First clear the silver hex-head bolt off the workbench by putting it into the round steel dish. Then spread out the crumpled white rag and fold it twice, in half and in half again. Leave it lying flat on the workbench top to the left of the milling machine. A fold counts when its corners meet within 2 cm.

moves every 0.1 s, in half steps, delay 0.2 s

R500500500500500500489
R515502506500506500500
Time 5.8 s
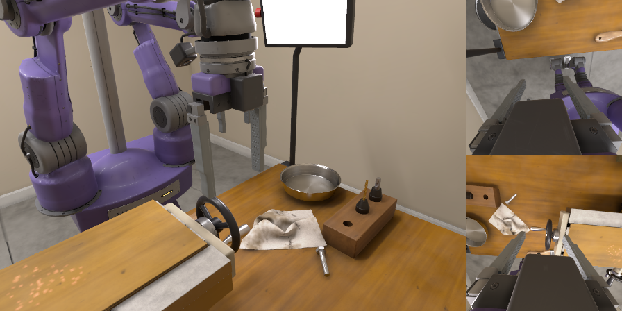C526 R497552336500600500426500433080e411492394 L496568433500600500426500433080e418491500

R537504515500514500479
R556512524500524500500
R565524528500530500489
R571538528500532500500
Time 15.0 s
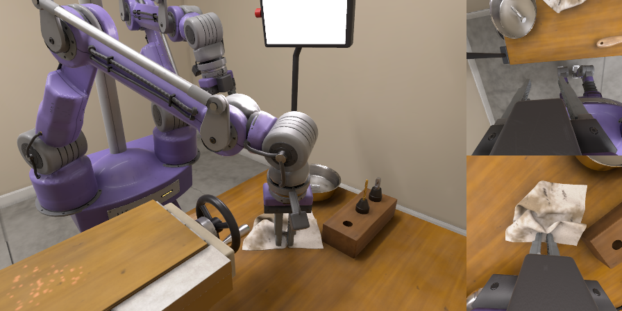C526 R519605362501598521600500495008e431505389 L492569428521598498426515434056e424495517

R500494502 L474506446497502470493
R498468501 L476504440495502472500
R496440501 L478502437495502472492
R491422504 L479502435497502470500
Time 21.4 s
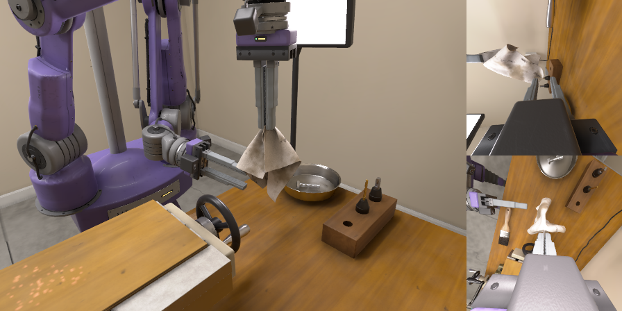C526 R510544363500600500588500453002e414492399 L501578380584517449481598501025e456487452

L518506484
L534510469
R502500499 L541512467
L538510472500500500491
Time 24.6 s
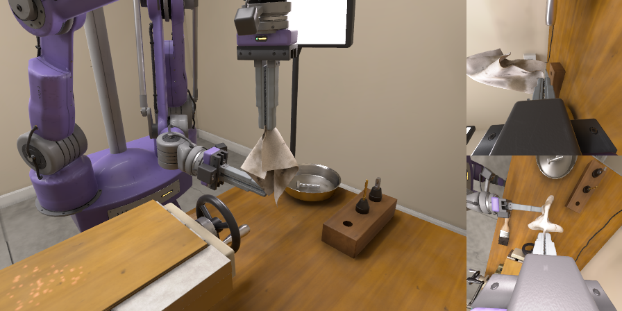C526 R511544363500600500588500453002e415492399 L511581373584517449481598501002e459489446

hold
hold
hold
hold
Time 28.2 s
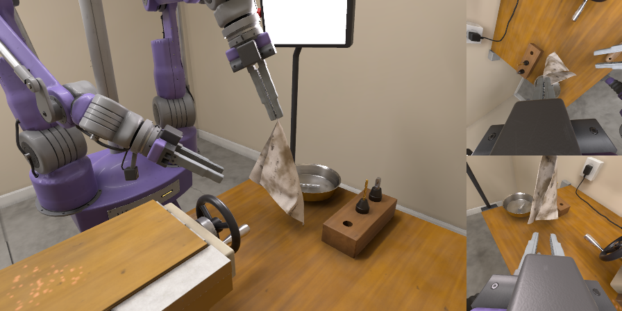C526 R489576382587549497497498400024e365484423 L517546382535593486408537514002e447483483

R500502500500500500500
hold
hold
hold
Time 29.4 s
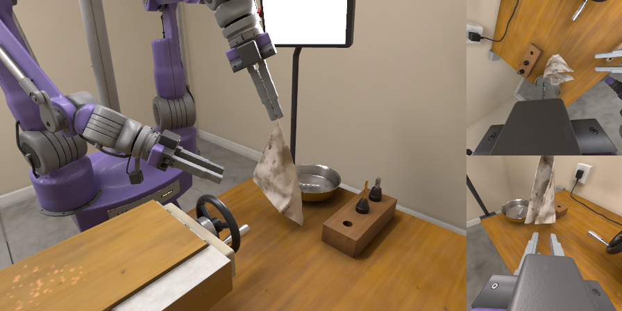C526 R489576382588547496495500400024e366484423 L517546382535593486408537514002e447483483

hold
hold
hold
hold
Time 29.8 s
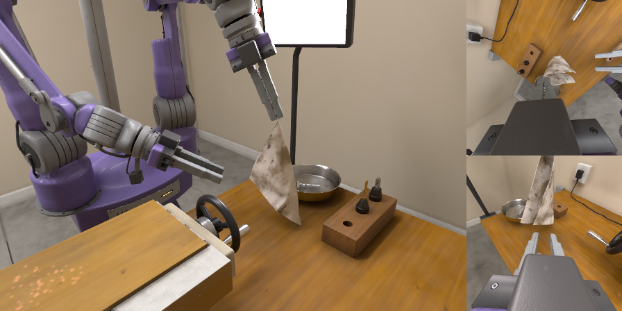C526 R489576382588547496495500400024e366484423 L517546382535593486408537514002e447483483

hold
hold
hold
hold
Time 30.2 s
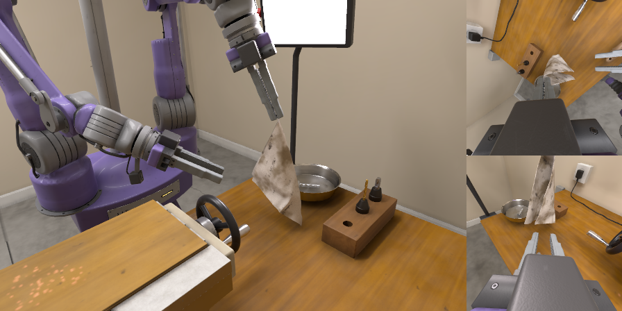C526 R489576383588547496495500400024e366484423 L517546382535593486408537514002e447483483

hold
hold
hold
hold
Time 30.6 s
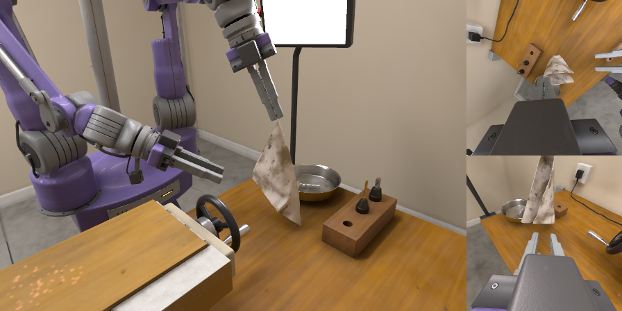C526 R489576382588547496495500400024e366484423 L517546382535593486408537514002e447483483

hold
hold
hold
hold
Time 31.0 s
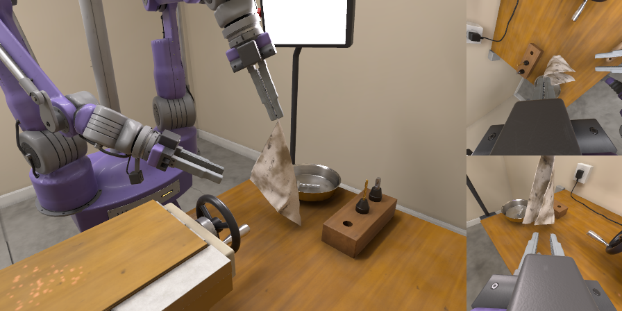C526 R489576382588547496495500400024e366484423 L517546382535593486408537514002e447483483

hold
hold
hold
hold
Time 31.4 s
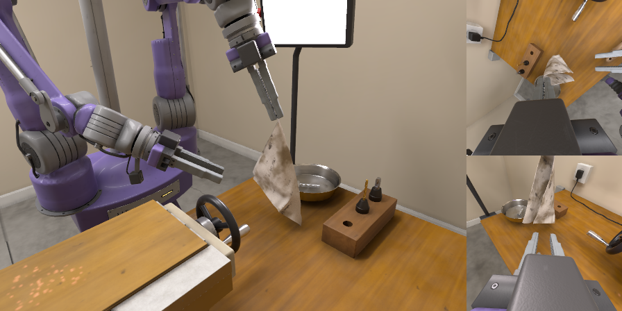C526 R489576383588547496495500400024e366484423 L517546382535593486408537514002e447483483

hold
hold
R503502505500510500500
R505502512500518500500
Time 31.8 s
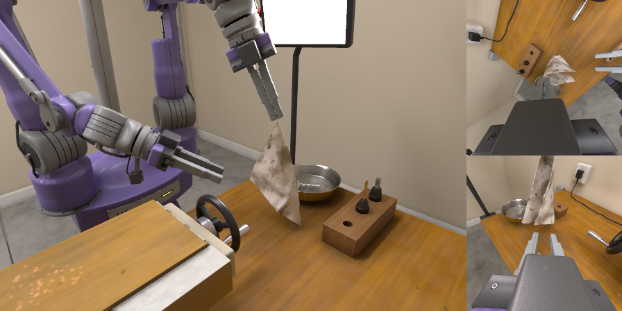C526 R489576382588547496495500400024e366484423 L517546382535593486408537514002e447483483

R505500514500520500500
R505502514500520500500
R507500514500518500500
R509500515500518500500 L500500500
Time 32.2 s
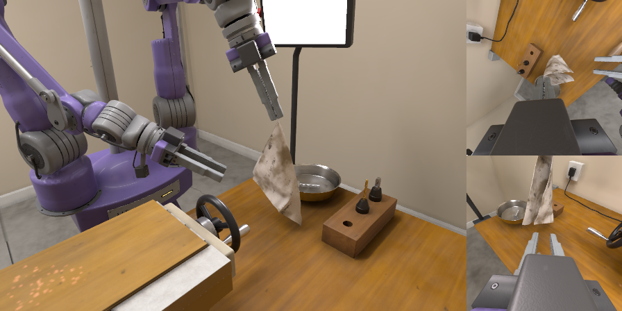C526 R490577385587547485483500402024e362485420 L517546382535593486408537514002e447483483

R509500515500518498500
R509500515500518498500
R509502515498518500500
R509500513499518498500
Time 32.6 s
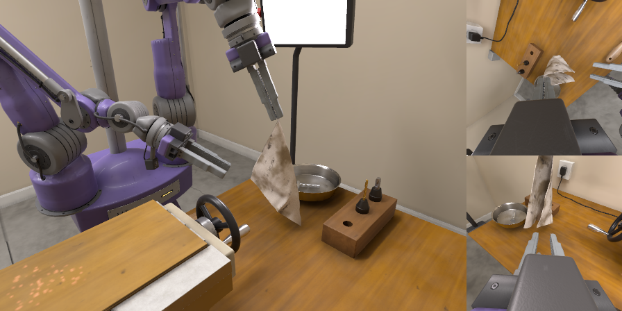C526 R492577389584546472468500405024e363485412 L517546382535593486408537514002e447483483

R519502513500526498500
R531508516500538498500
R541510508499542498500
R541514492499536498500 L502500500500500502500
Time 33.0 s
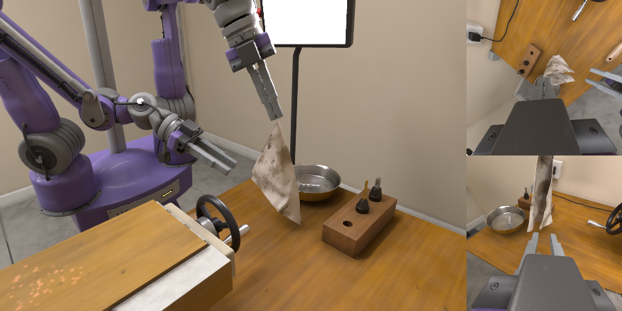C526 R495578392579545458453500412024e371484407 L517546382535593486408537514002e447483483

R534518480500522498500 L500500500
R527518476500510500500
R520516476
R516512483500500500492
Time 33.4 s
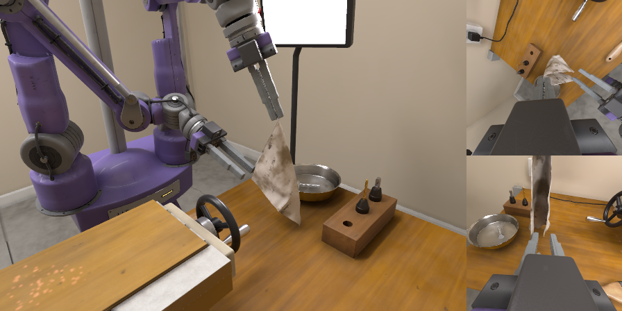C526 R503581390568544441435500424024e395484408 L518546382534593485408536514002e447483483

R511508488
R505504495500498500490
R502502499
R500502498500500500493
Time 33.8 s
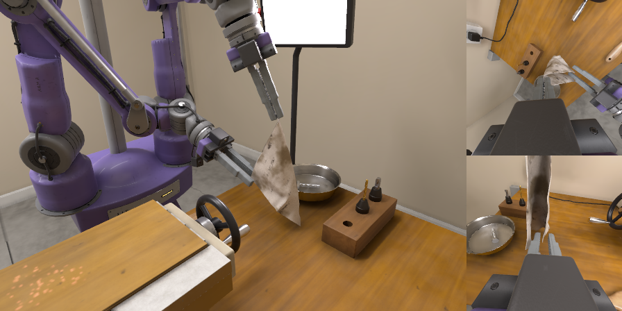C526 R507583386568543441434500425009e401485409 L517546382534593485408536514002e447483483

R503502497
hold
hold
R500500500
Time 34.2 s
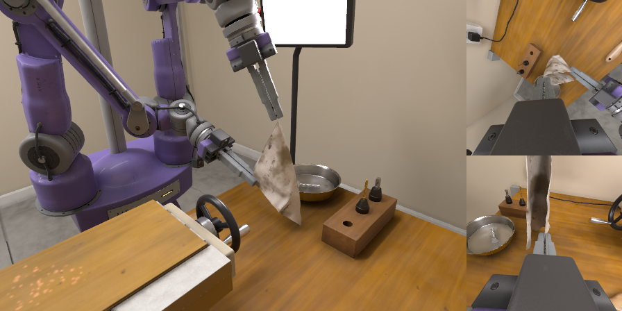C526 R507584386568543441435500424002e402486408 L517546382534593485408536514002e447483483

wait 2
R498494493490484516500 L512498495496504483500
R493486486480470532500 L523498489492510465500
R488482481475464535500 L528496488491512461500
R490480475475464533500 L532498487491512463500
R494476468475464533500 L538502489488514466500
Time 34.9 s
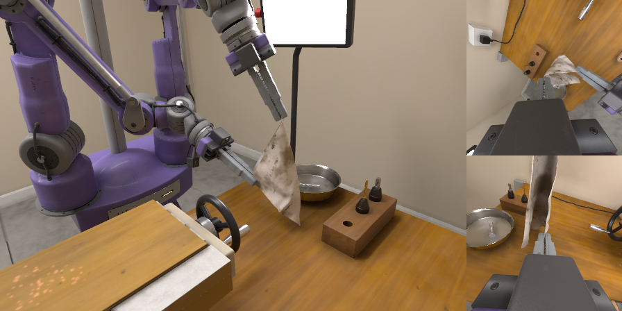C526 R507582384569548445444486418002e395484408 L520546381545587481414548516002e447483486

R495474462473464533500 L539506491487516468500
R496474456474464531500 L539510493487516470500
R502474449474464531500 L538514497488518474500
R508472444472464530500 L535518498487520478500
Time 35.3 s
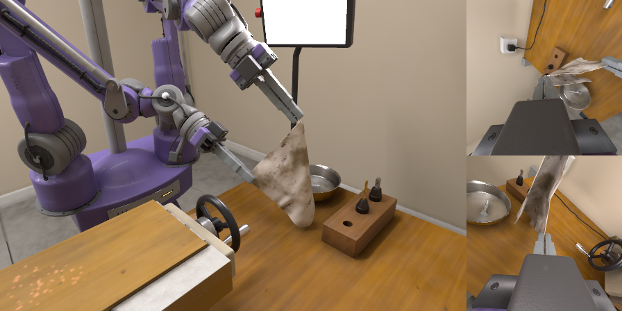C526 R505577377570556455475460412002e380483409 L528547379564571469432570520002e444484491

R512472441472464530500 L531524501486522480500
R518474443474464529500 L524528504486524482500
R522476446475464527500 L517528504487524485500
R521480456478470523500 L512524503490522489500
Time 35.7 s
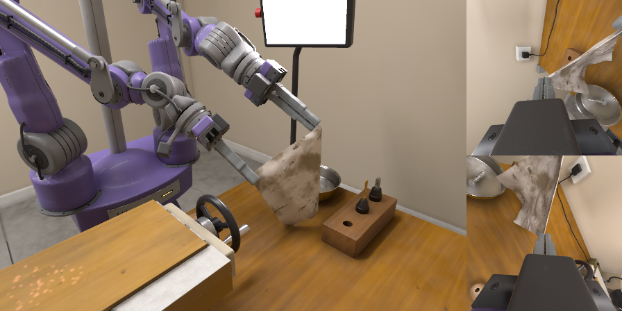C526 R506571365567564462510441420002e377483412 L536551378569555452449583521002e440484492

R518486467483476518500 L506518499491518494500
R517488473484478515500 L504516499493518494500
R516488475485480513500 L504516501493516496500
R515490479486482513500 L504516501492516498500
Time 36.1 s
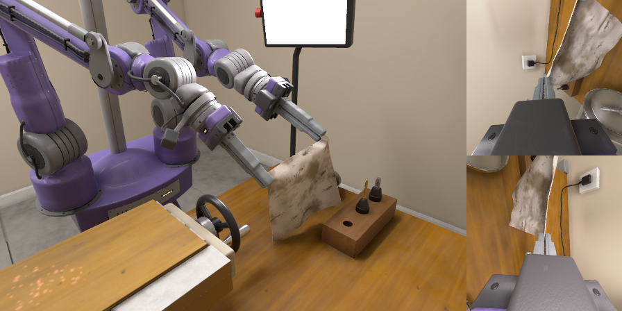C526 R511567355564570467538434435002e382483411 L539556379564544437460589521002e437484488

R515492481488482514500 L502514500494516499500
R515492483489482512500 L500512498495516497500
R515492481484478515500 L499514498492522498500
R519490480479470519500 L497516495490530500500
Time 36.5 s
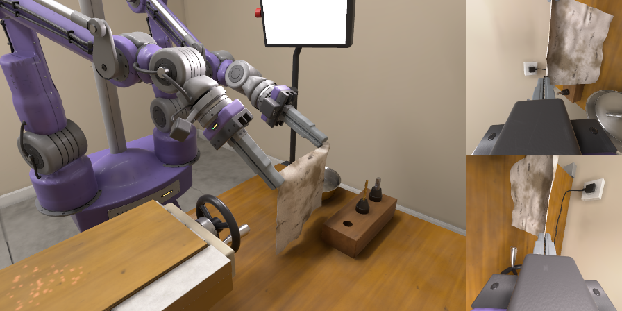C526 R515564350561573469555433451002e388483409 L540560379556538427465591521002e439483481

R516492483484474517500 L499510496490528500500
R508498492492488508500
L498498500498504500500
hold
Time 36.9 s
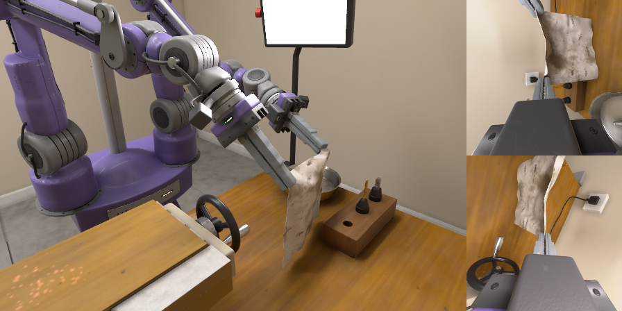C526 R518562347558576471570435469002e392484407 L539563379543533416469593520002e444483475

hold
hold
R500500500
hold
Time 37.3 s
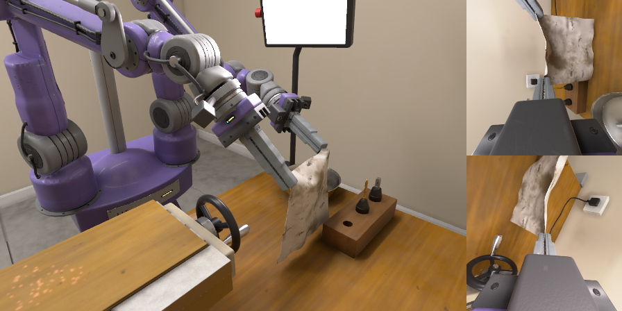C526 R518562346557576470571435471002e392484407 L539562379541532415469593520002e444483474

hold
hold
hold
hold
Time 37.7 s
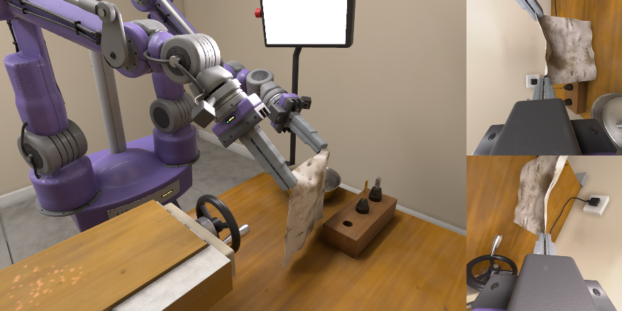C526 R518562346557576470570435470002e392484407 L539562379541532415469593520002e444483474

hold
hold
hold
hold
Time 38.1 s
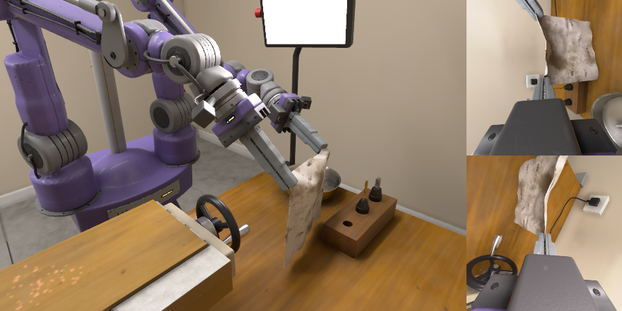C526 R518562346557576470570436470002e392484407 L539562379541532415469593520002e444483474

hold
hold
hold
hold
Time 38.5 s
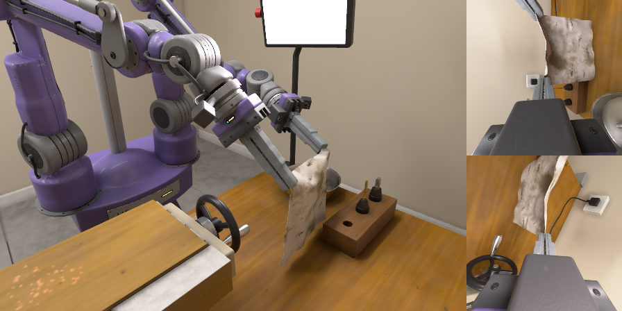C526 R518562346557576470570436470002e392484407 L539562379541532415469593520002e444483474

hold
hold
hold
hold
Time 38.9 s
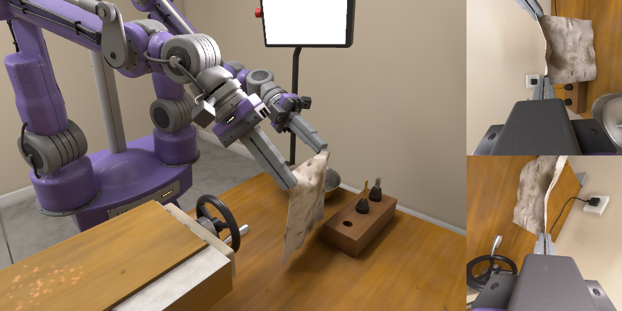C526 R518562346557576470570436470002e392484407 L539562379541532415469593520002e444483474

hold
hold
R498500501 L498502501
R483506512 L483508512504500507500
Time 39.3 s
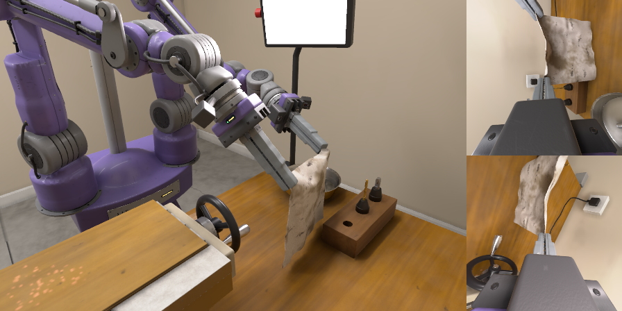C526 R518562346557576470570436470002e392484407 L539562379541532415469593520002e444483474

R465514524502498500500 L465514524509500513500
R453522532 L453520532511500515500
R449528531 L451528533512502517500
R451538533 L451538533512502517500
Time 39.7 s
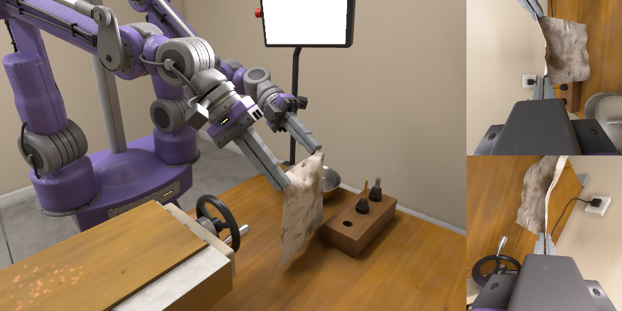C526 R514564349557576471571436470002e389484408 L535564381539537416465591523002e440483477

R451546533 L451546533512500517500
R451552533502498500500 L449554533512500517500
R451558533 L451558533510502517500
R453562532 L454560530510502517500
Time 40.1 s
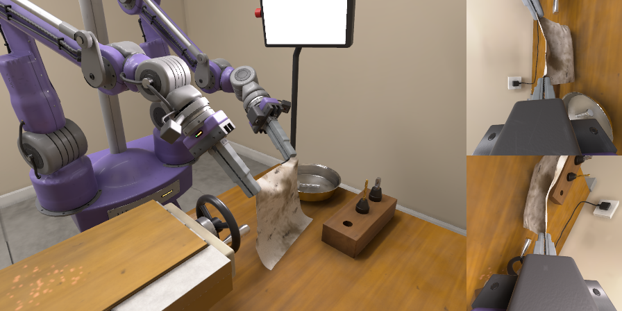C526 R502574357558576471571436471002e379483413 L523574389533550420452582532002e432484483

R455562530500500500500 L456562528512500517500
R458560529 L458564529512500517500
R458560527502498500500 L460562529512500517500
R461556525 L463556526512502517500
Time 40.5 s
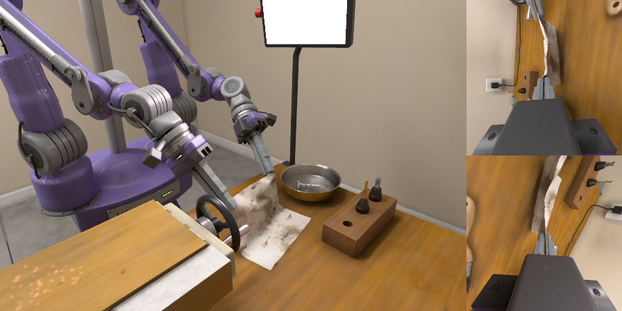C526 R492585363558576472570435471002e377483414 L514585395526559423443574537002e432484482

R463550524 L463550524512502517500
R465544524 L465544524512500517500
R470536521502500500512 L468536521512500517512
R483520512 L483520512
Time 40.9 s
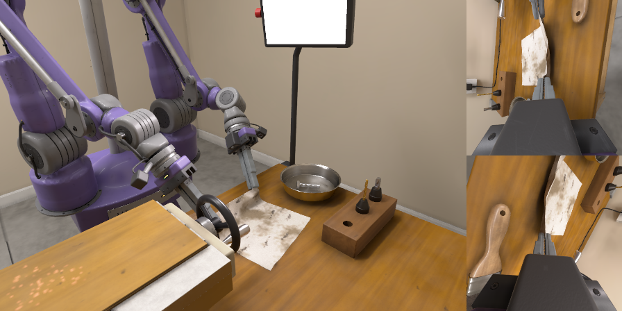C526 R483598369559576473570435471002e380483412 L505598401518568428435562543002e438483478

L495506503
R500500500500498500500
R498498501 L498498501
R481486512 L486486515
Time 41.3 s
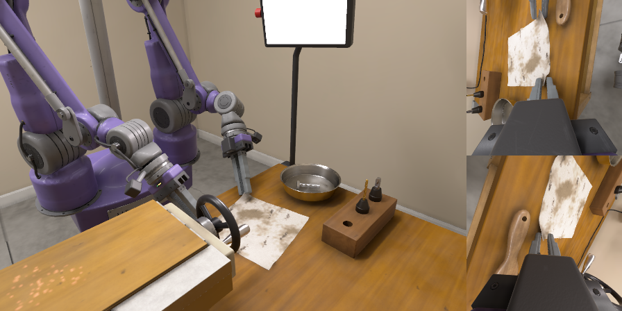C526 R479603372559576474570435470014e382483411 L501603404512572432430555546014e441483477

R467472519 L476472529
R469462517 L481462526500500500500
R485458509 L493458513
R498462501 L503462505
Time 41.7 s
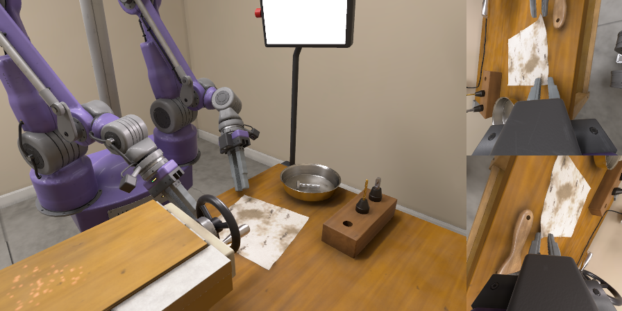C526 R476600374559576474570435471014e373483415 L498600407512573432430555546014e430484483

R500470498 L503470503
R498482500 L500482502
hold
hold
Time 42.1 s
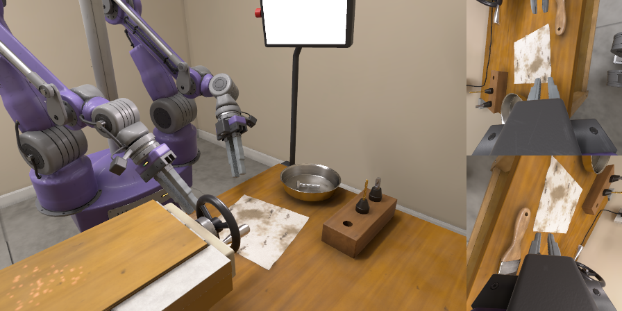C526 R474591375559576474571435471014e360485421 L497592409512573433430554546014e415490490

hold
hold
R524500494503510521511 L519500482509502515511
R553502486506518541522 L538502462518504527522
